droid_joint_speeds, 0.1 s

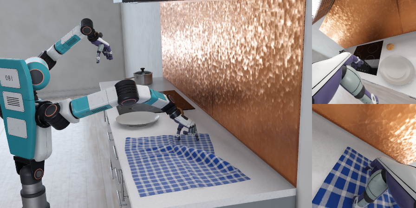R joints -42 121 21 80 76 -60 91, 550 -597 925, 0 0 -100, 34 -94 0, 53, tips 13 -1 122, 15 96 121, 6 37 87, -9 32 78, -18 33 70. L joints 128 4 -70 61 76 -105 54, 560 -54 1314, 0 0 -100, -100 0 0, 93, tips 15 10 122, 21 -103 119, 4 -105 123, -13 -106 119, -28 -102 98. Torso joints 335. Camera -1073 -1524 1615, 79 55 -26, 56 -83 -5

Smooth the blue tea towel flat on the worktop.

[-0.08, 0.14, 0.08, 0.12, -0.03, 0.12, -0.03, 0.43, 0.000, 0.000, 0.000, 0.000, 0.000, 0.000, 0.000, 0.000, 0.000, 0.000, 0.000, 0.000, 0.000, 0.000, 0.000, 0.00, 0.00, 0.00, 0.00, 0.00, 0.00, 0.00, 0.00, 0.000, 0.000, 0.000, 0.000, 0.000, 0.000, 0.000, 0.000, 0.000, 0.000, 0.000, 0.000, 0.000, 0.000, 0.000, 0.000]
